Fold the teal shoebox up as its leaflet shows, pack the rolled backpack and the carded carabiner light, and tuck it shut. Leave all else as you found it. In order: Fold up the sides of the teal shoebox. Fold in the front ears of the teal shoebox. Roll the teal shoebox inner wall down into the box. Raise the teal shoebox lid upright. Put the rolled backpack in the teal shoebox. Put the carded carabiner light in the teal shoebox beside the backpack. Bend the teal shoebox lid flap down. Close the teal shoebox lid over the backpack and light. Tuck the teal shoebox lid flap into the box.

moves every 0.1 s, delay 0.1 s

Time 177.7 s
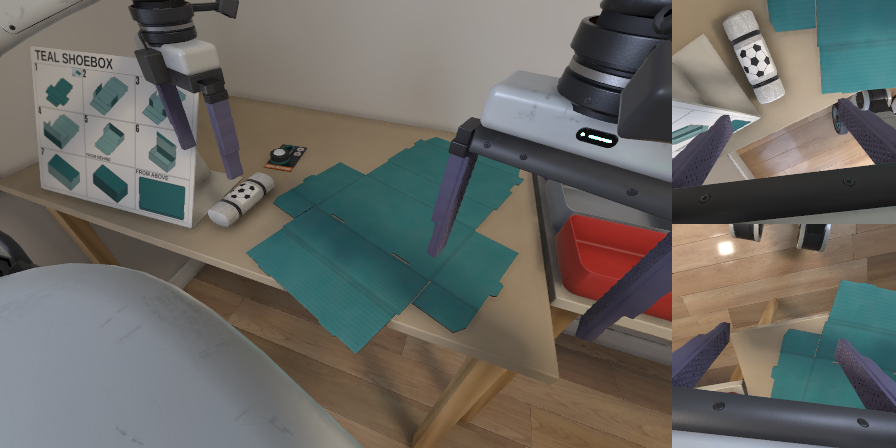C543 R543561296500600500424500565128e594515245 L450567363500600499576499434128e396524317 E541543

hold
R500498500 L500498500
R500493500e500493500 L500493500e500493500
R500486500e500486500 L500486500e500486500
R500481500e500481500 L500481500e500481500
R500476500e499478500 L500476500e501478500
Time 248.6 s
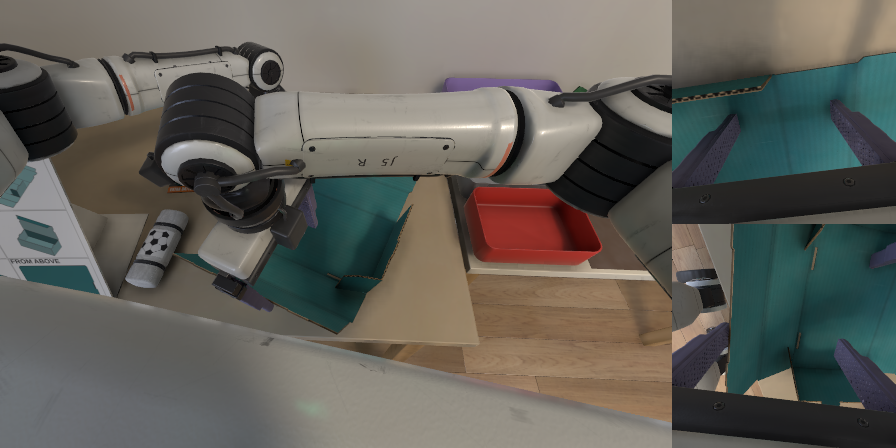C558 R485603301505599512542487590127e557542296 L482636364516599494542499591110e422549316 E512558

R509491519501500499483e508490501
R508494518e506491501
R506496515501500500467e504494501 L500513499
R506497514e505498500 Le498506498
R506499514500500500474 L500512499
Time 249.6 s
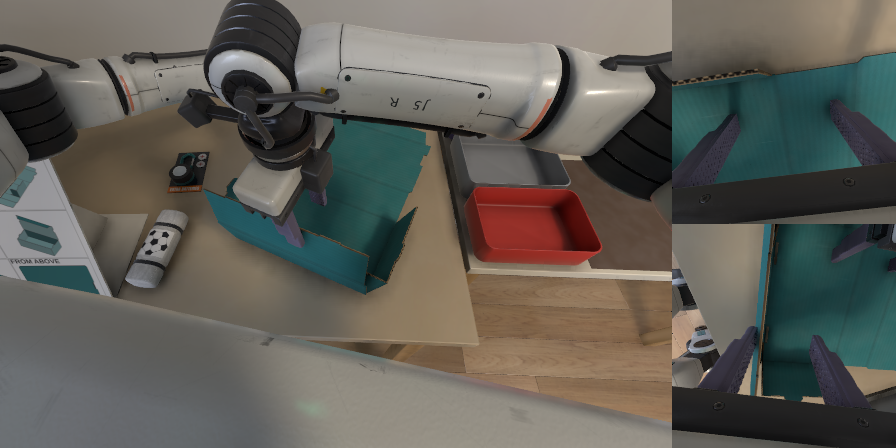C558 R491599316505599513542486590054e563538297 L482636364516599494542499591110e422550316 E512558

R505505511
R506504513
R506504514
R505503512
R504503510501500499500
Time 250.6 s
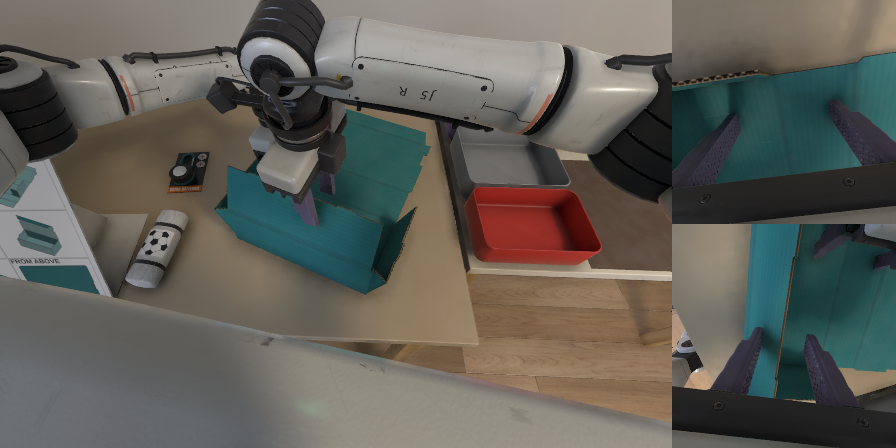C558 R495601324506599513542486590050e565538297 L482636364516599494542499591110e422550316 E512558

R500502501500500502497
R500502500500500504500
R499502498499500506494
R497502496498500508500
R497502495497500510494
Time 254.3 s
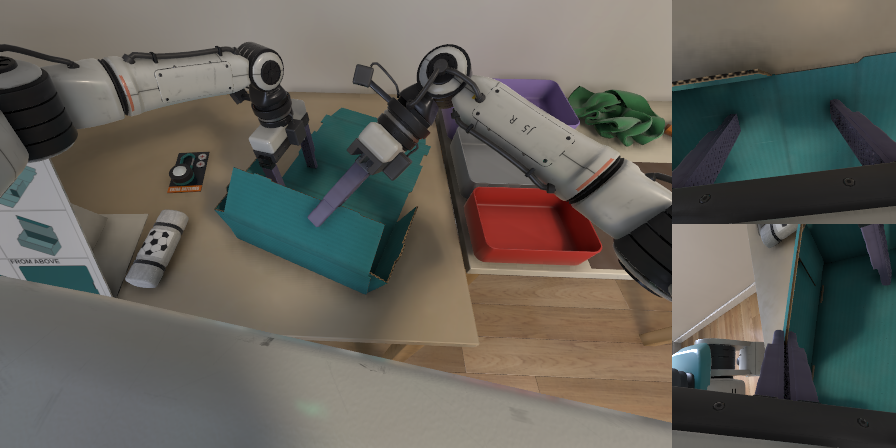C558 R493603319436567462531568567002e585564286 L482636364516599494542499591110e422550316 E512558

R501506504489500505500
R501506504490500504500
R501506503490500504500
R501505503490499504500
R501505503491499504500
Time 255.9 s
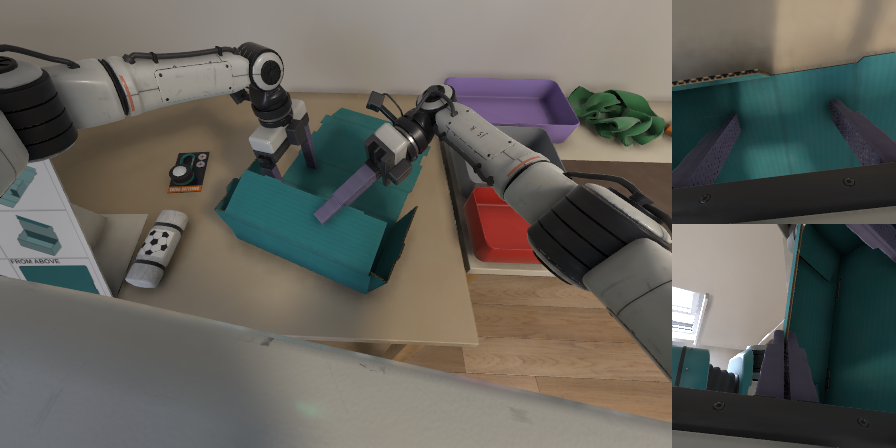C558 R494607322427538443517591539002e565565290 L482636364515599494542499591110e422550316 E512558

L500500499
L500493499
L499485500501501500500
L498480499
L497480498501500501500
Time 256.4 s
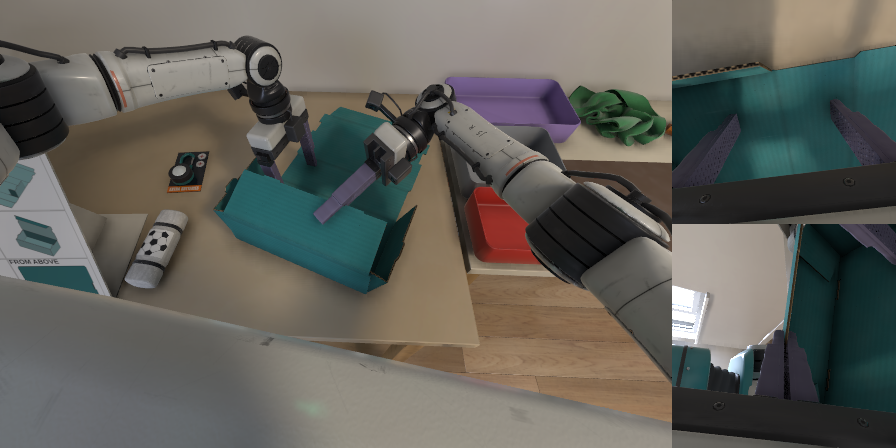C558 R494607321427538443517591538002e564565290 L482632363515599494543499590110e420548316 E512558

L497480498500500501496
L494479499
L490479500500500500493e491487499
L486479501
L484480502500500500497
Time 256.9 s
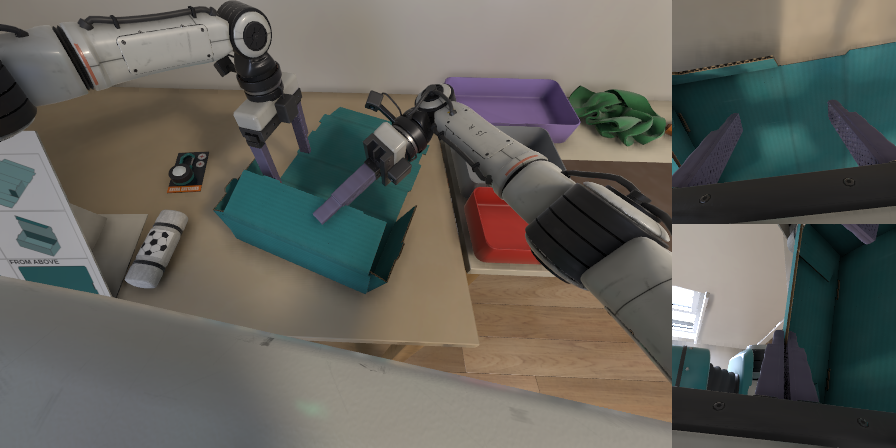C558 R494607321427538443517591539002e564565290 L478620362514599495543498590103e415542315 E512558

L483485504
L482491505
L479498505
L478501505
L476503507
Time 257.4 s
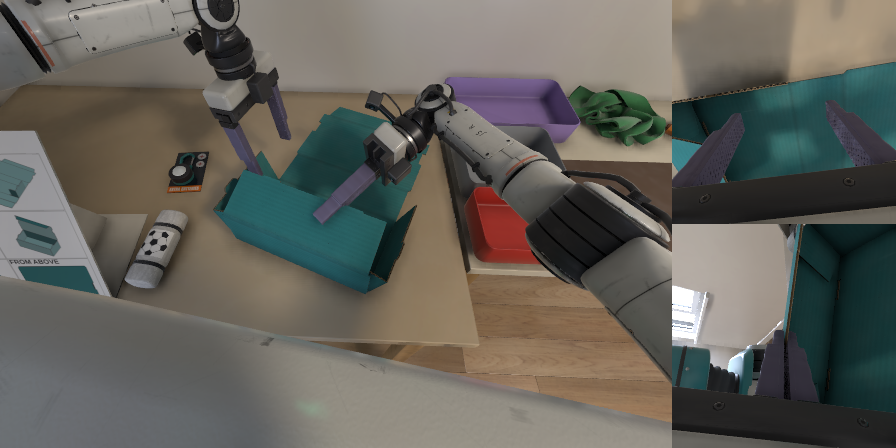C558 R494607321427538443517591539002e564565290 L469613364514599495543498590100e409539313 E512558

L477504508
L481509508
L486515507
L492519505
L499518501
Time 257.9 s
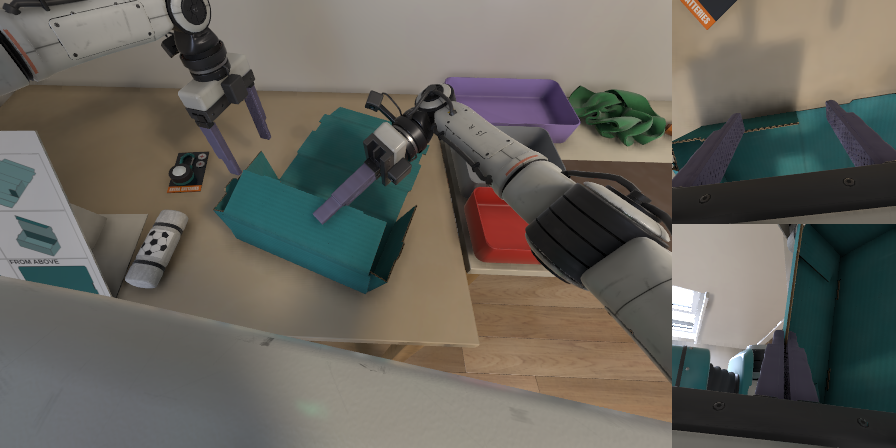C558 R494607321427538443517591539002e564565290 L457617368514599495543498590100e406541311 E512558

L509512497e504502502
L516506492e505497504
L516501492e504498503
L513500493
L509500495
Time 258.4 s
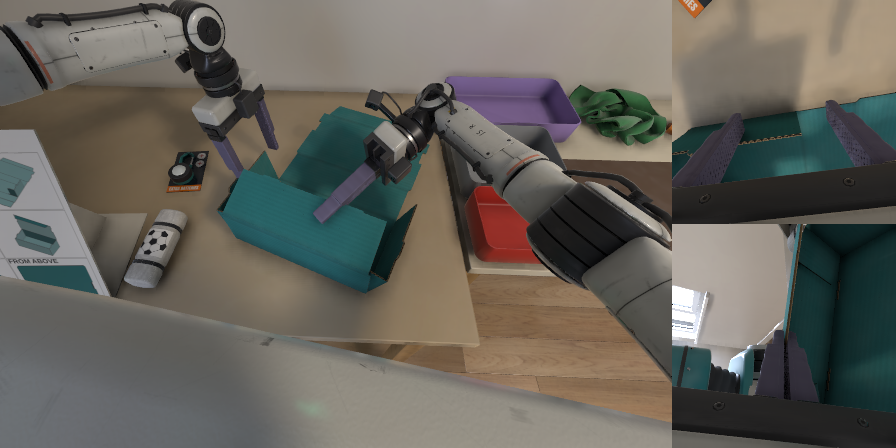C558 R494607321427538443517591538002e564565290 L462622366514599495543498590100e407541312 E512558

L506500497
L503500499
hold
hold
L498498501
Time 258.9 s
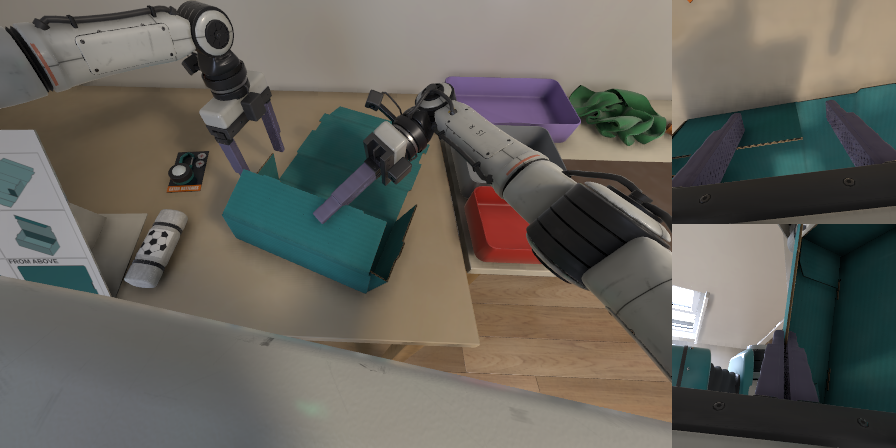C558 R494607321427538443517591539002e564565290 L465622364514599495543498590100e408542312 E512558

L496496502499500501500
L496492502
L497489501
L496482499
L495476496
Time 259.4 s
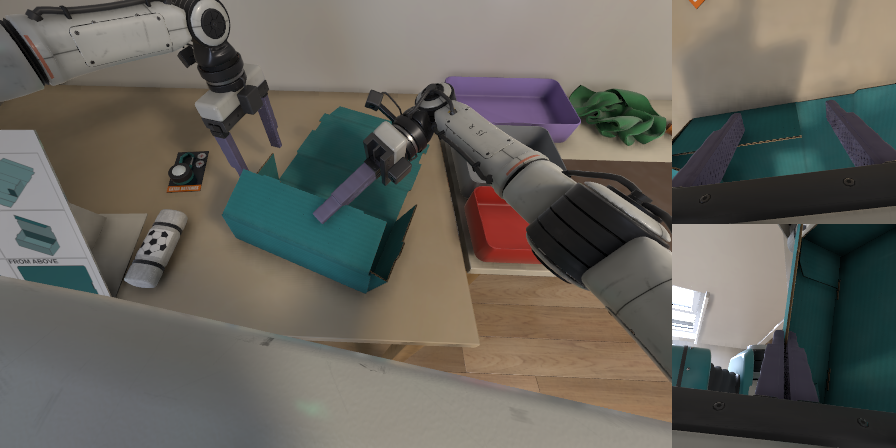C558 R494607321427538443517591538002e564565290 L463619365513599494543499590100e408540312 E512558

L494474493
L494476491
L495480489501500501500
L498484488502500501495
L503486484502500501500
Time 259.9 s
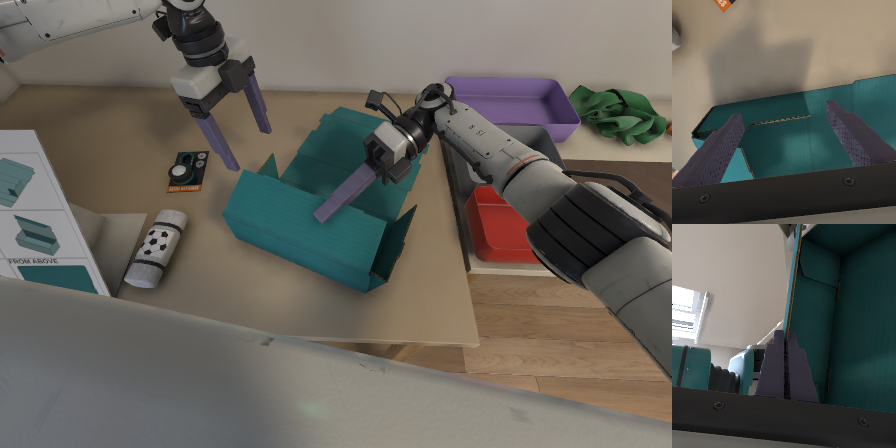C558 R494607321427538443517591539002e564565290 L461606361513599496543498590100e402535309 E512558

L507488479503500501492
L508489475503500501500
L508491474503500501500e491491493
L508495474503500501500e492494494
L508499475503500501497e492498494
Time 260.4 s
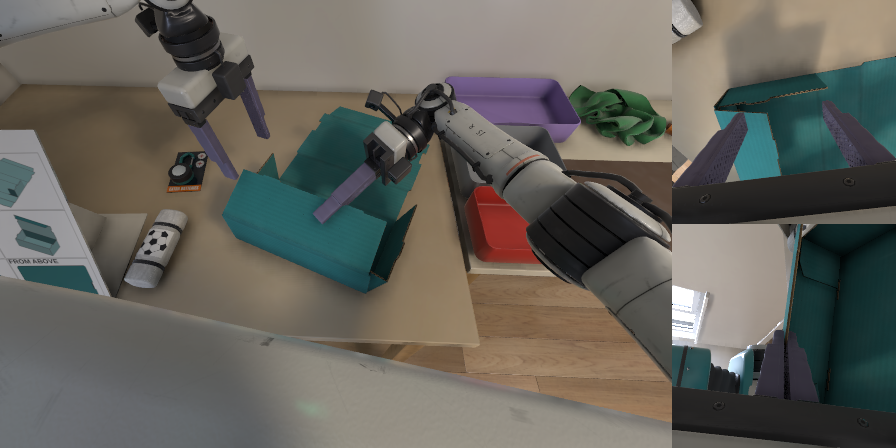C558 R494607321427538443517591539002e564565290 L464599349511599502543493590092e396531305 E512558

L508502475503499501500
L510503474503500501500
L511503474503500500500
L510503474503500500500
L509504475504500501500
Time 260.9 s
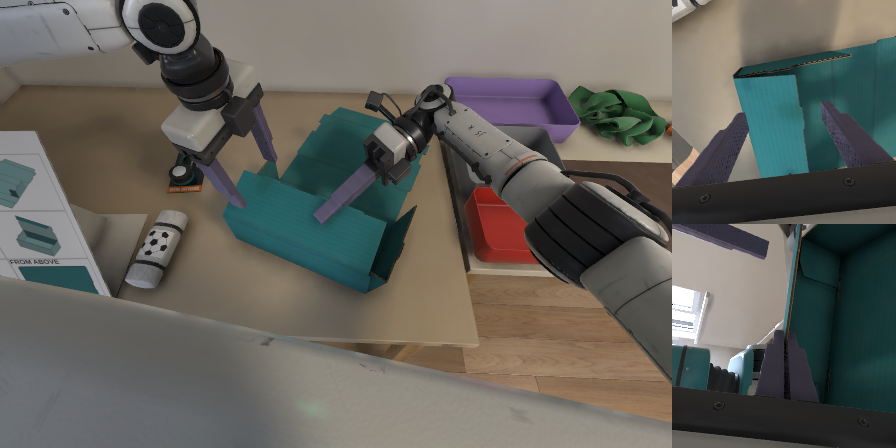C558 R494607321427538443517591538002e564564290 L469600334509599510542488590089e393532302 E512558

L508506477503500501497
L507508480502500500500
L505508482502500500500
L504510485
L502512489
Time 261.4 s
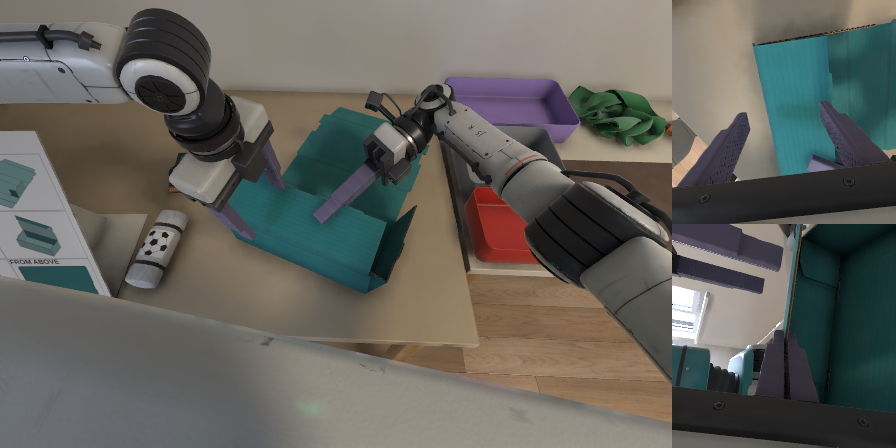C558 R494607321427538443517591538002e564564290 L473603322508598516542482589086e394533303 E512558

L501511493
L500508496
hold
hold
L500500500
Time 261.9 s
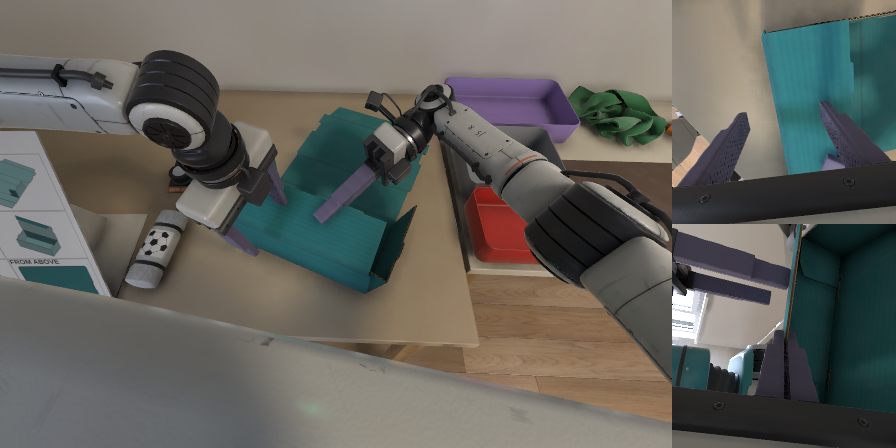C558 R494607321427538443517591538002e564565290 L474608319508598516542482589086e394535303 E512558

hold
R500502500501500500520
L500501500e501496501
L500502501
hold
L500502500
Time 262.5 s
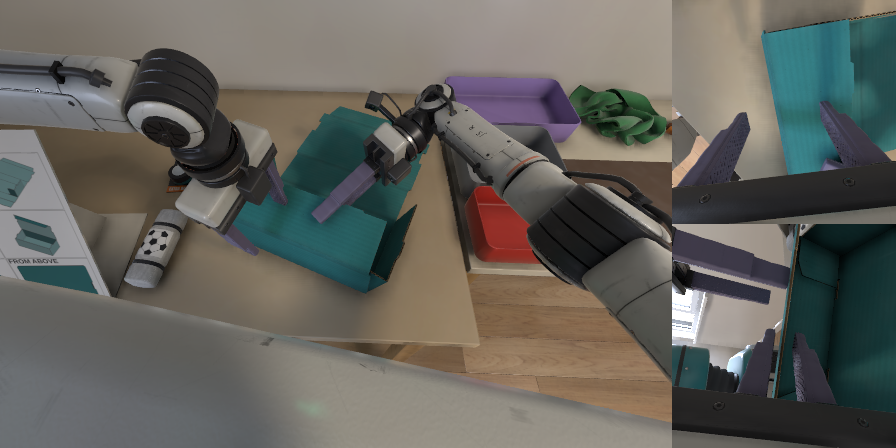C558 R494607321428538443517590539022e565565289 L474608319508598516542482589086e394534303 E512558

L500503500
hold
hold
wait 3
R500499499
hold
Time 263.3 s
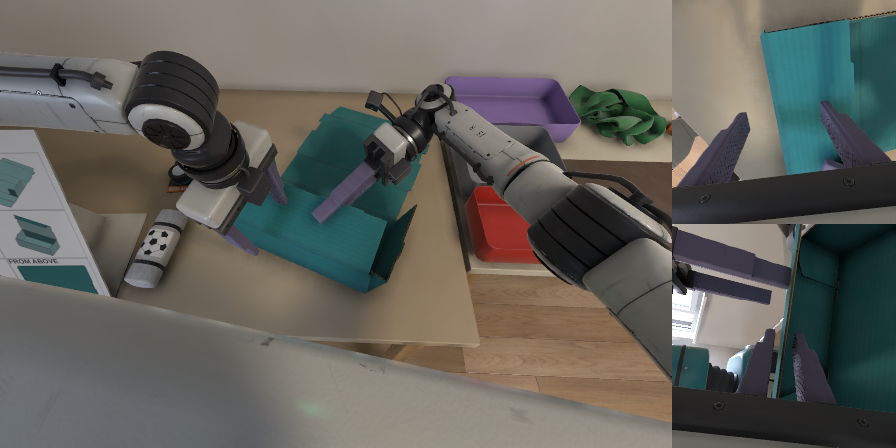C558 R494607321427539443517590539022e565565289 L474608319508598517542481589086e394534303 E512558

hold
hold
R502499502
R504498505
R508496509
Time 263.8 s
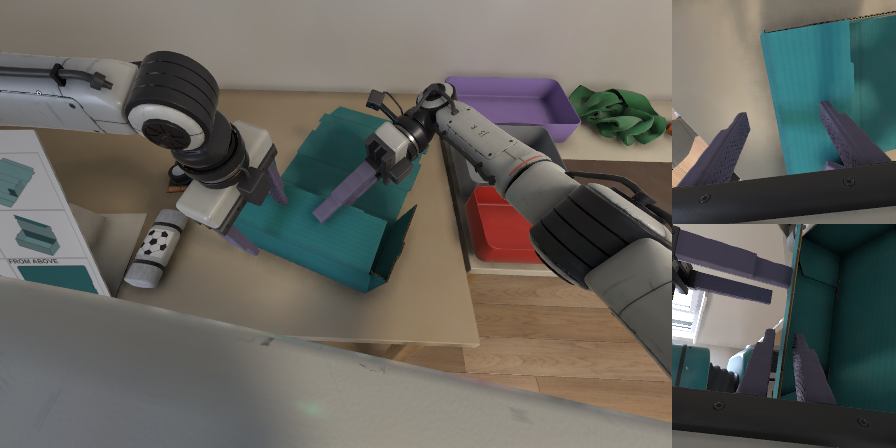C558 R495607322427538443517590539022e565565289 L474608319508598517542481589086e394534303 E512558

R511495511
R510494509e477480506
R505497504e486487502
R502499501500500499500
hold
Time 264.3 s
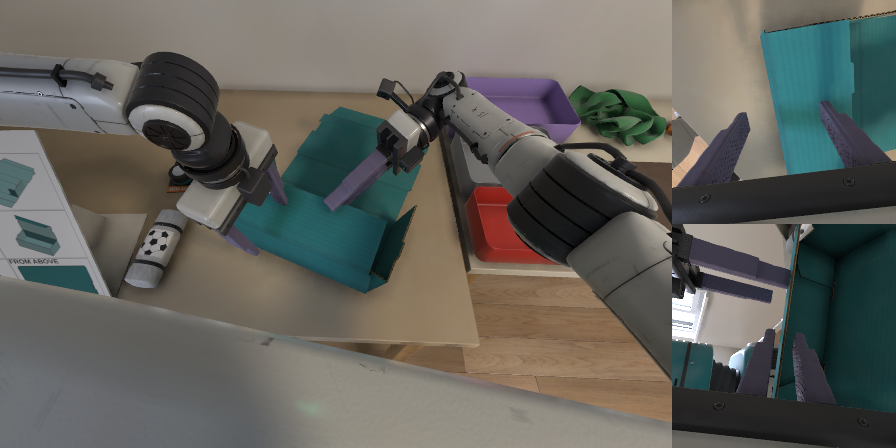C558 R499605326427539443517590539022e557557292 L474608319508598517542481589086e394534303 E512558

hold
hold
R503500500500501500500e513508499
R507499500500502501500e526514497
R512497501500503501500e531512495
R515496501500503501500e531511493
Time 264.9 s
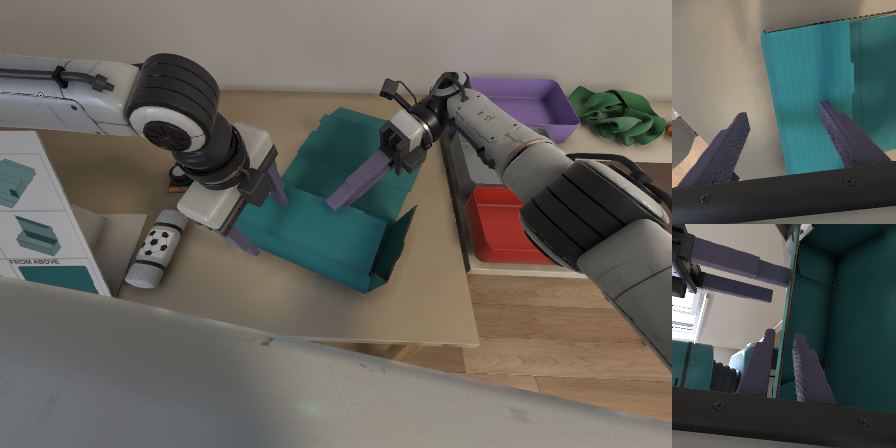C558 R501604326427538444518590539022e562560291 L474608319508598517542481589086e394534303 E512558

R518495501501504502500e533512491
R520495500501505503500e535512488
R520496499501506503500e534511486
R518498498501506502500e531510486
R517501498504502499500
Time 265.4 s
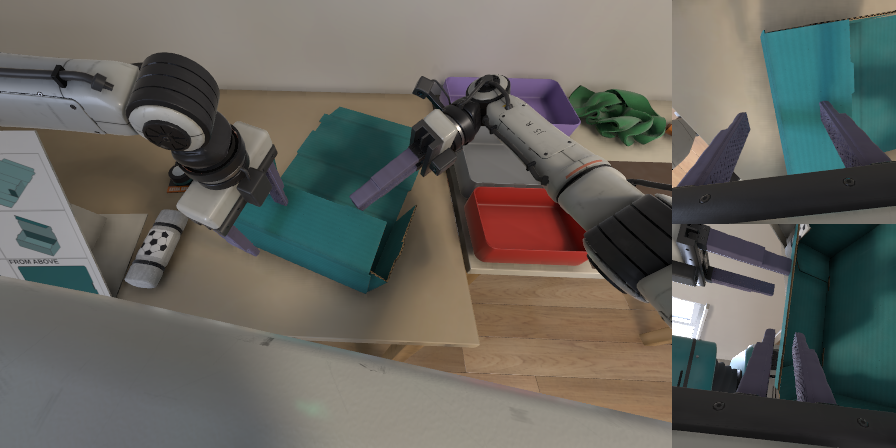C558 R511602326421537451518590539022e581566286 L474608319508598516542482589086e394534303 E512558

R516503497508499495500
R515503497510497493500
R515503497510497492500
R514503498510497492500
R513504498510497493500
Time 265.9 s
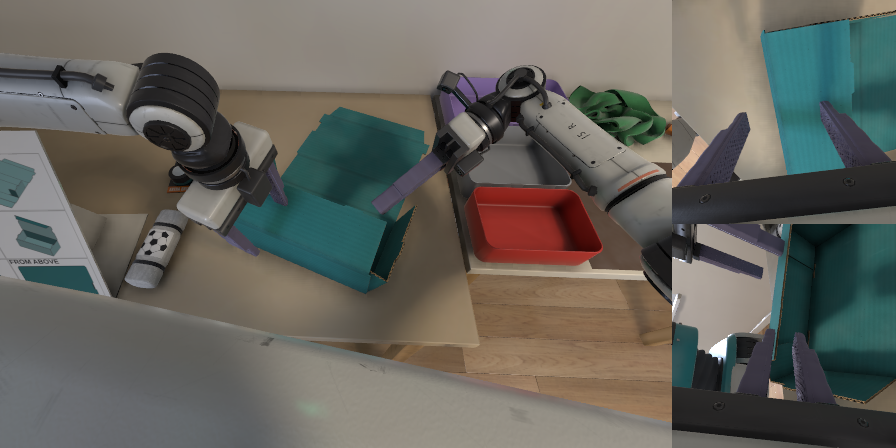C558 R519603324425551457525582552022e593566281 L474608319508598516542482589086e394534303 E512558

R512504497510496493500
R512503498510496492500
R512503498510497492500
R511503498510497492500
R510504498510498492500
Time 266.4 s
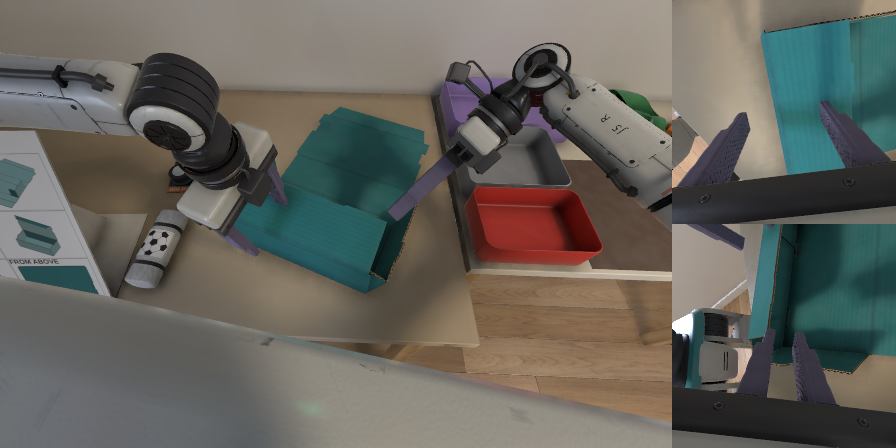C558 R526605323437569465533565569022e601562278 L474608319508598516542482589086e394534303 E512558

R510504497510498492500
R510503496510498492500
R509503495510499492500
R507504492510499492500
R506505491509499492500
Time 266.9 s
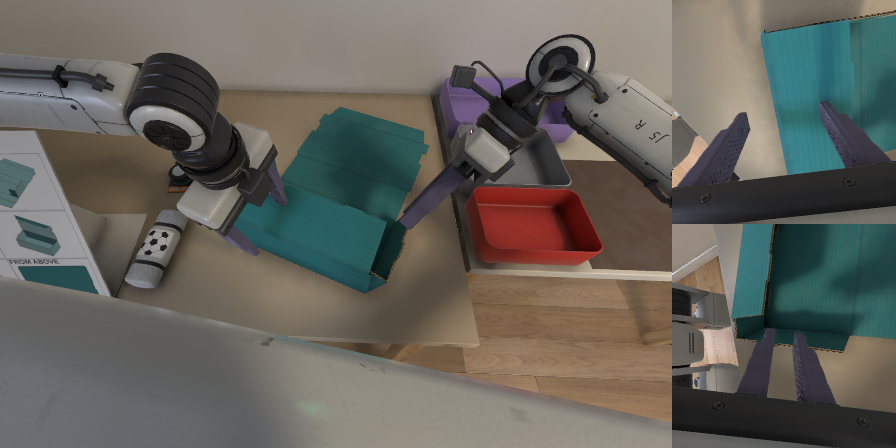C558 R532607321450584478539544581022e609560274 L474608319508598516542482589086e394534303 E512558

R506505491509499492500
R505505491510499491500
R505506490510499491500
R505505492509499492500
R505506494509499492500
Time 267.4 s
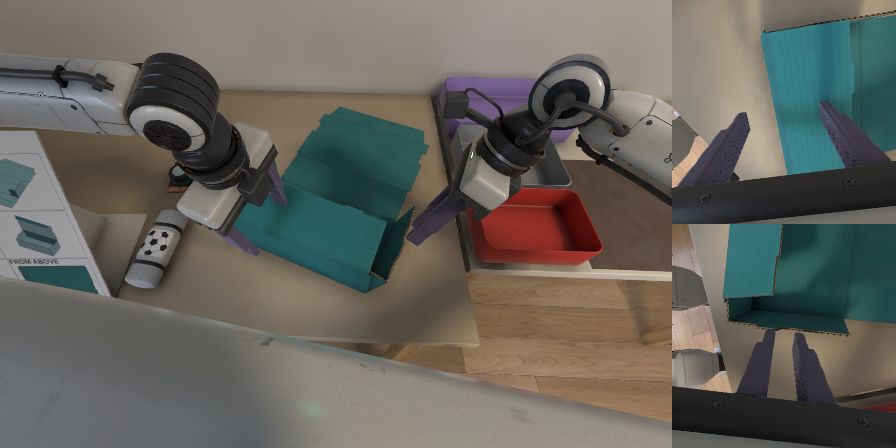C558 R535610316465593495543521588022e615557269 L474608319508598516542482589086e394534303 E512558

R504507497509499492500
R502510499508499493500
R500514501506499495500
R499519501
R499521501
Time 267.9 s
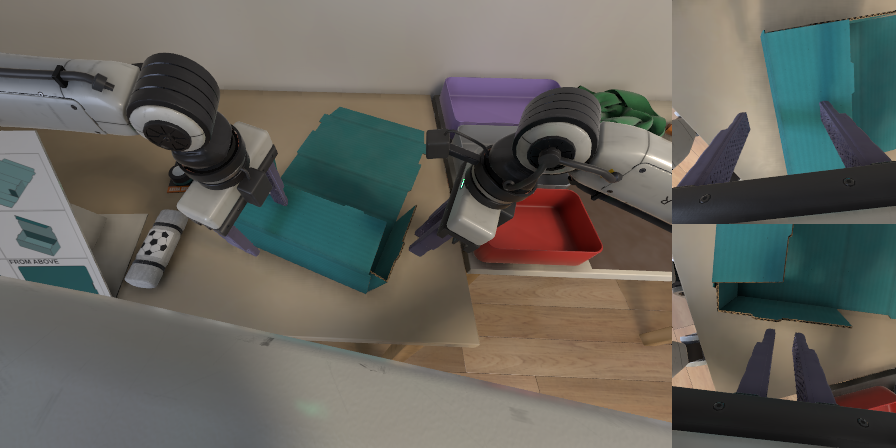C558 R537615314478597510543501590022e616558268 L474608319508598516542482589086e394534303 E512558

R496515502
R491508504
R491503505
R493501504
hold
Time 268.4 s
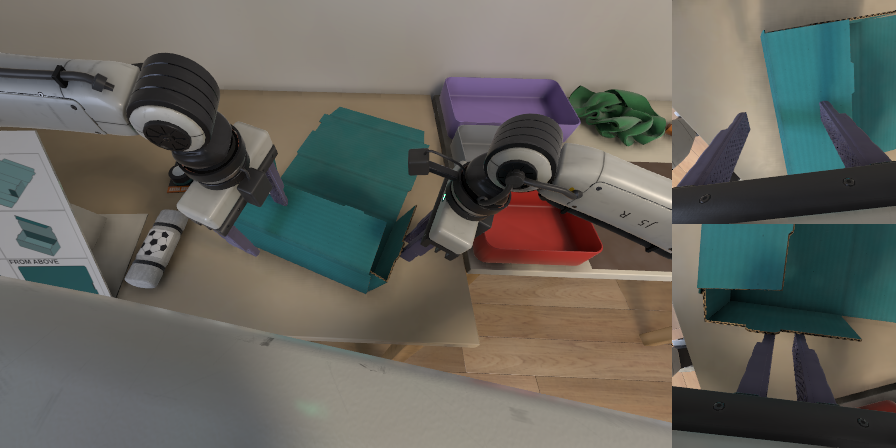C558 R533622316478597510542501591022e613561269 L474608319508598516542482589086e394534303 E512558

R499499501
hold
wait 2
R499500500
R498499501
R496499501
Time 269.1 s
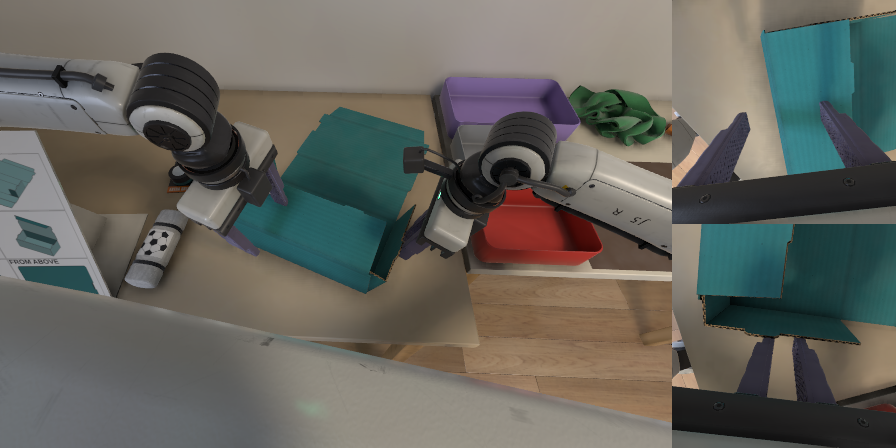C558 R532622316478597510542500591022e612561270 L474608319508598516542482589086e394534303 E512558

R495499502
R495500503500500499500
R495500503
R495500502
R496500502
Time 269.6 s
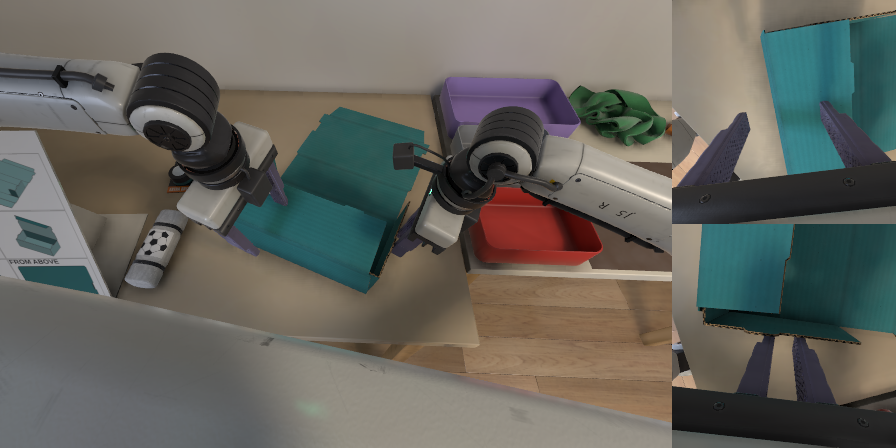C558 R530622318479597510542500591022e610561272 L474608319508598516542482589086e394534303 E512558

R496500502
R495500501
R496500501
R497499501
hold
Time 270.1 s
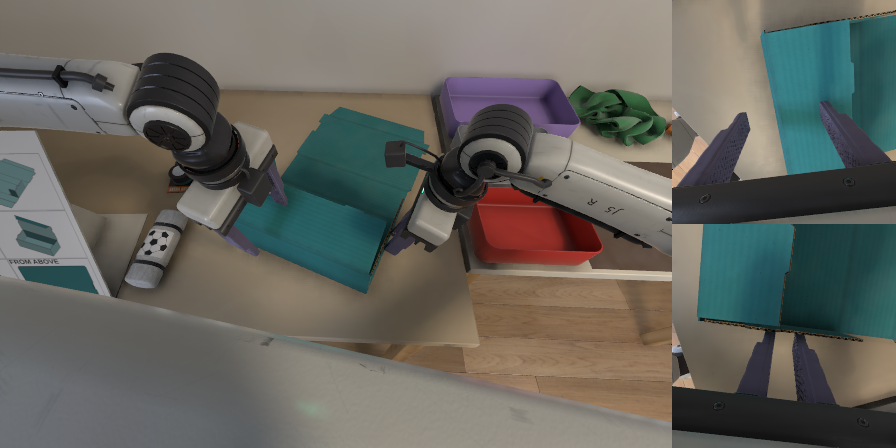C558 R528621318479597510542500591022e608562274 L474608319508598516542482589086e394534303 E512558

hold
hold
R501500501500499500500 L501504501499499500494
L503507503499498500487
R502500500 L503508505
R504499499 L503507506500500501481
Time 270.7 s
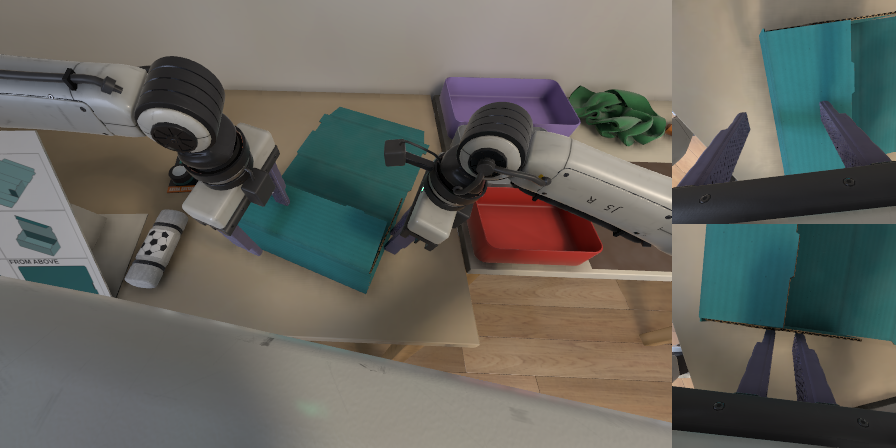C558 R528621319478597510542500591022e608561274 L475610320508598517541481589080e395535304 E512558

L502508504
L502509503499500500495
L502509503
L501509502499500500497
L501509501
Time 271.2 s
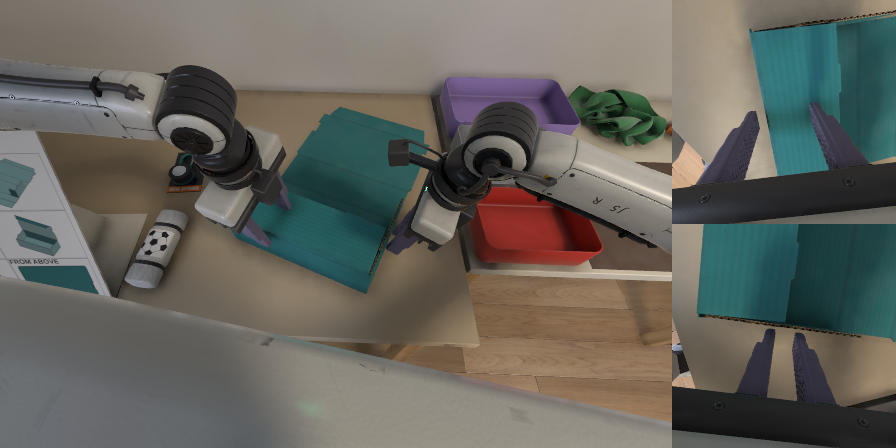C558 R529621318478597510542500591022e609561273 L476613323508598517541481589059e397536305 E512558

L501510500
L501511500497500501500
L500510500496500502497
L500510500495501502500
L500511500495501502500
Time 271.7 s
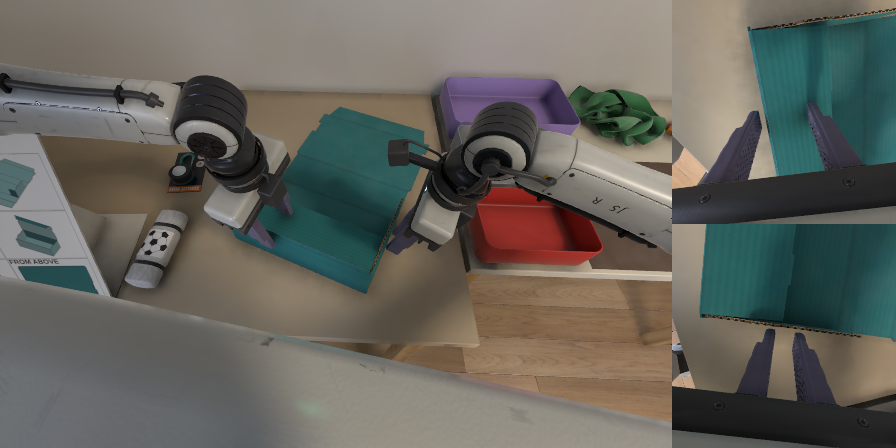C558 R528621318478597510542500591022e609561273 L476617323506599513541485590056e398538306 E512558

L499510500495500502500
L499509499495500502496
L498508499496500502500
L498508498496500503500
L498508499496500502500
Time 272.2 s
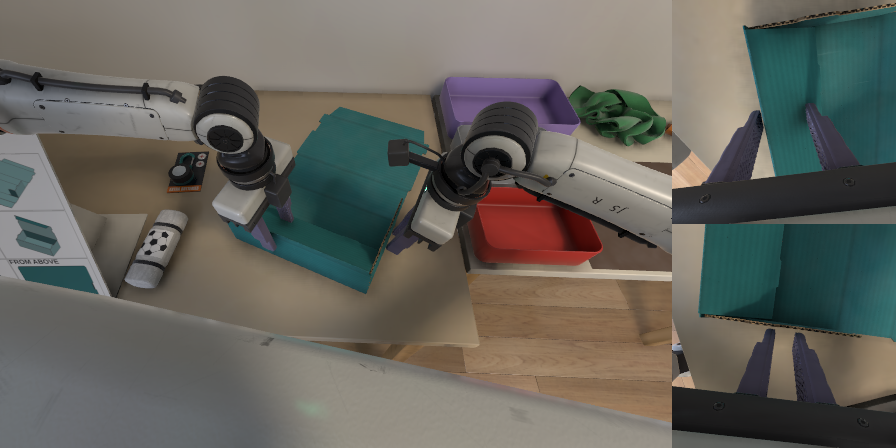C558 R528621318478597510542500591022e609561273 L476621323503600505542494591053e401540308 E512558

L499507500497500501497
L499504500498500501500
hold
L499502499
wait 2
L499504499499500501497
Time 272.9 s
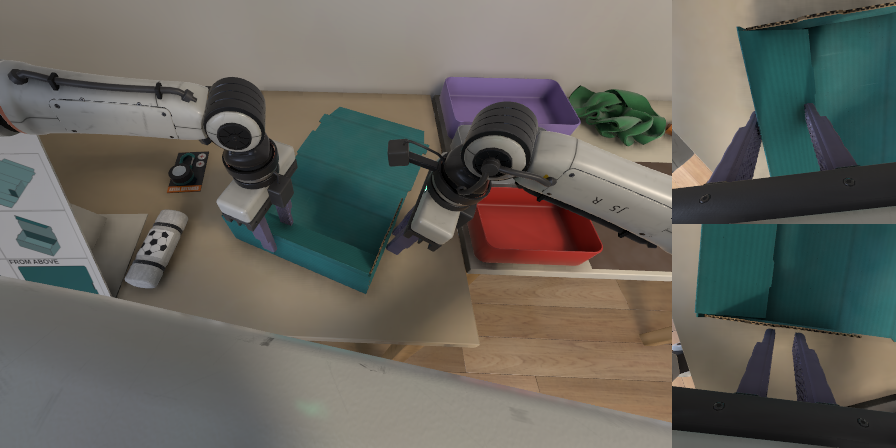C558 R528621318478597510542500591022e609561273 L476623323502600502542497591050e403541309 E512558

L499506499498500501493
L499507498
L499507496499500501490
L499507495
L499507497500500500490
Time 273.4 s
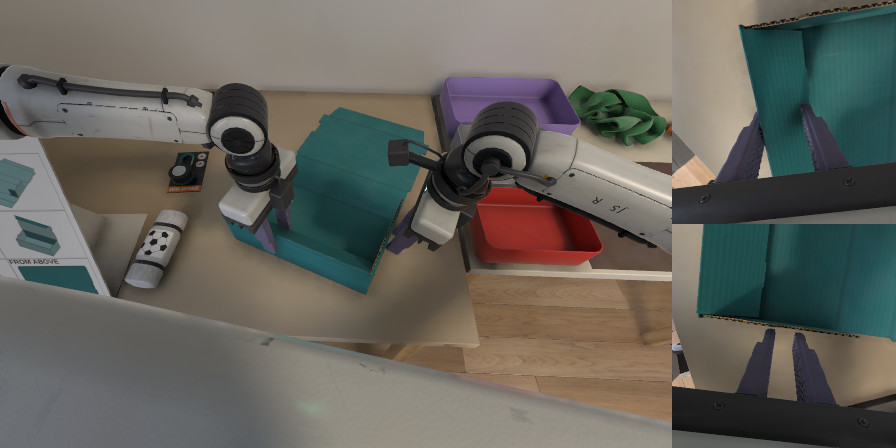C558 R528621318478597510542500591022e609561273 L476626322501600501542499591040e403542309 E512558

L498507497
L498508498499500500492
L498508497
L498507497500500500492
L498507497
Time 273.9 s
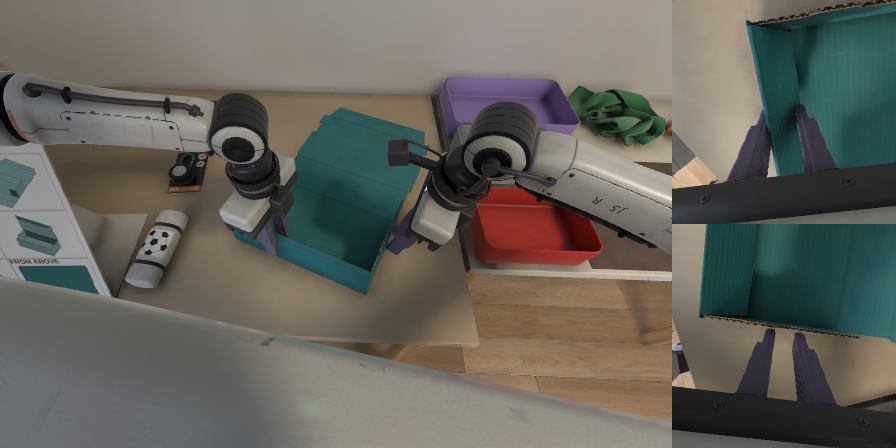C558 R528621318478597510542500591022e609561273 L475627321501600500542500591027e403543309 E512558

L499506497500500500490
L498505495
L498503495
L498503495500500500491
L499503497500500500491
